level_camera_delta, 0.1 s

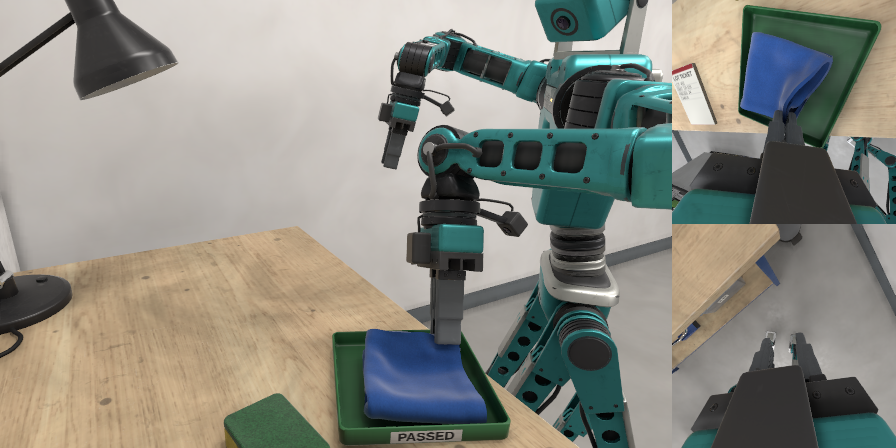R 116 200 973, -21 98 -2, -1 2 100, 34. L 127 296 460, -4 92 -39, -8 38 92, 6. Camera 354, 0 33 94, 100 0 0

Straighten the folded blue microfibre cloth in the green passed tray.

R500500500 L501513499493499500498
